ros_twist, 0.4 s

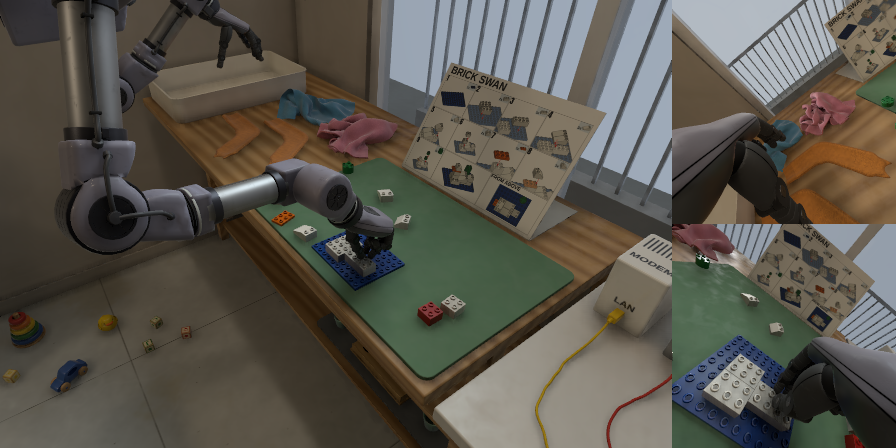R 349 -373 50, 1 1 -100, 100 1 1, 2, tips 16 39 124, 21 55 126, 5 56 126, -11 40 66, -27 38 59. L 415 278 262, 0 0 -100, -100 0 0, 96, tips 15 12 123, 26 -105 124, 5 -106 125, -16 -106 122, -40 -102 103. Base. Camera -88 -905 631, 46 66 -60, 82 -57 -1

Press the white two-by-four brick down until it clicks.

right_twist: {linear: {x: 0.006, y: 0.000, z: 0.010}, angular: {x: 0.00, y: 0.00, z: 0.00}}
right_gripper: {position: 0.003}
right_thumb: {thumb_x: 0.000, thumb_y: 0.000, thumb_z: 0.000}
right_index: {index_x: 0.000, index_y: 0.000, index_z: -0.002}
right_middle: {middle_x: 0.000, middle_y: -0.002, middle_z: -0.003}
right_ring: {ring_x: 0.000, ring_y: 0.000, ring_z: 0.000}
right_little: {little_x: 0.000, little_y: 0.000, little_z: 0.000}
left_twist: {linear: {x: 0.000, y: 0.000, z: 0.000}, angular: {x: 0.00, y: 0.00, z: 0.00}}
left_gripper: {position: 0.096}
left_thumb: {thumb_x: 0.000, thumb_y: 0.000, thumb_z: 0.000}
left_index: {index_x: 0.000, index_y: 0.000, index_z: 0.000}
left_middle: {middle_x: 0.000, middle_y: 0.000, middle_z: 0.000}
left_ring: {ring_x: 0.000, ring_y: 0.000, ring_z: 0.000}
left_little: {little_x: 0.000, little_y: 0.000, little_z: 0.000}
cmd_vel: {linear: {x: 0.000, y: 0.000}, angular: {z: 0.000}}
